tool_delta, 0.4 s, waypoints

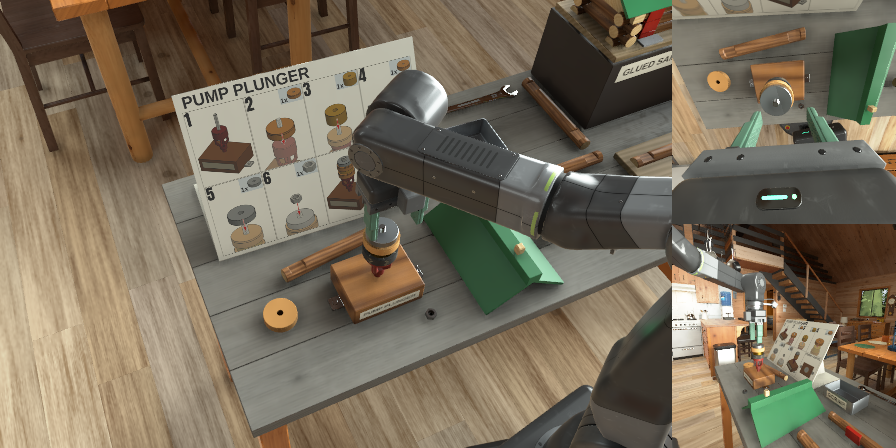R 91 751 565, 0 100 0, 91 0 41, 64. Base. Camera 952, 0 80 60, 100 -1 0

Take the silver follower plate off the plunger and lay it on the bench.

R514489527500500500500 B500500500
